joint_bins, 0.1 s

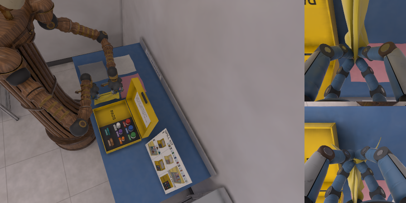R joints 35 67 -119 132 50 -85 32, 382 -27 960, 5 3 -100, 30 95 4, 9, tips 0 -14 176, 13 -1 176, -1 15 176, -14 0 176. L joints 40 54 -98 111 49 -97 54, 569 70 960, 7 4 -100, -95 30 -6, 15, tips 0 19 176, 15 -1 175, 0 -16 175, -15 0 175. Torso joints 514. Base. Camera 793 -830 2392, 6 50 -86, 99 7 11

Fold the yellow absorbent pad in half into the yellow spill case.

131 128 125 126 126 131 125 0 128 128 128 128 128 128 128 128 128 128 128 128 124 127 127 124 125 130 129 17 128 128 128 128 128 128 128 128 128 128 128 128 128 128 128 128
